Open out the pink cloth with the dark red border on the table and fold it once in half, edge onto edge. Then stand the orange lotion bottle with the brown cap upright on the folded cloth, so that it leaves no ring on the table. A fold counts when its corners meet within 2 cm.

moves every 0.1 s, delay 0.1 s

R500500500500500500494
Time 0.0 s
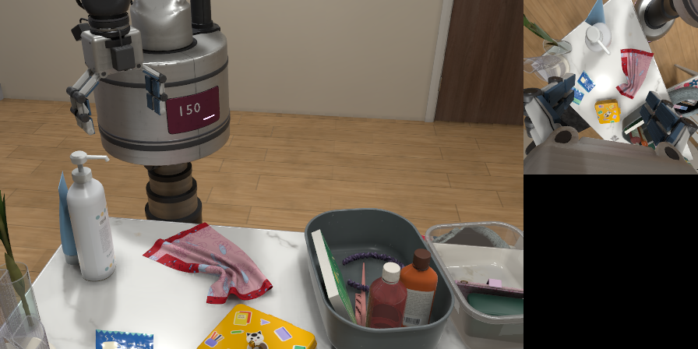C530 R436605480500600500580500560120e437490544

R503504499500501500500
R507511497500504500481
R513520495500507500500
R518527493500509500480
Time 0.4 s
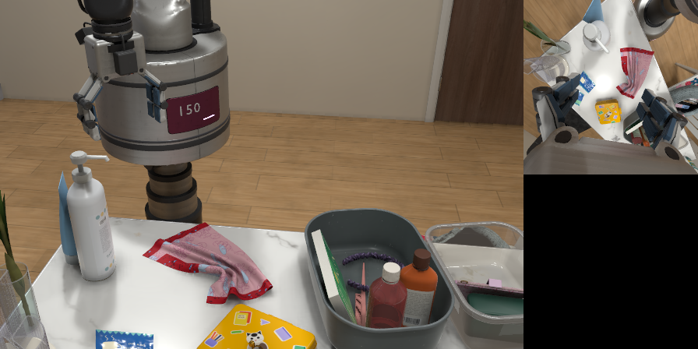C530 R438608479500600500582500557104e438490543

R521531493500511500500
R522533492500511500479
R522534492500512500500
R522533492500511500480
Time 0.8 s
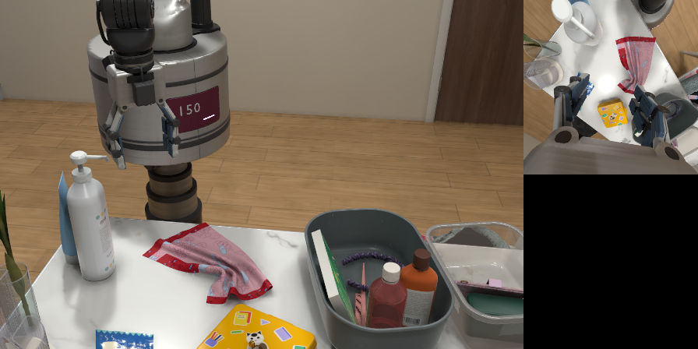C530 R447622476500600501590500543076e443499532

R523533492499511500500
R522533492499511499479
R522533492499512499500
R522533492500512500481
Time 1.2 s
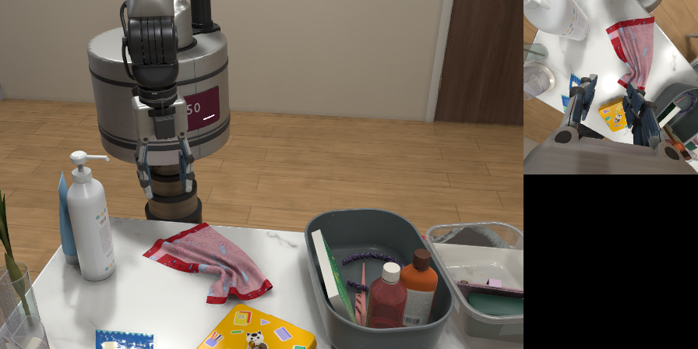C530 R455634473500600500595500530053e447505526

R522533492500511500500
R522533492500511500478
R521533492499511499500
R520533493499512499481
